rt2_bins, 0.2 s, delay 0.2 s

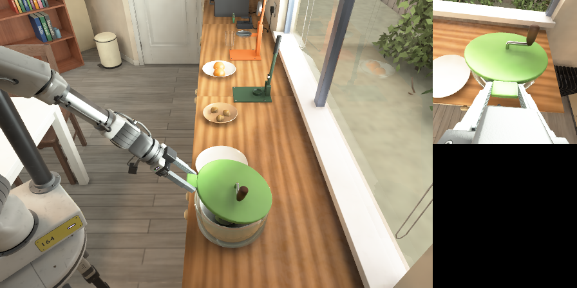R 259 444 1111, 47 47 -75, 71 -71 0, 50. Camera 731 73 1786, -53 53 -66, 71 70 0

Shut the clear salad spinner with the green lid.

0 127 127 110 127 129 128 109
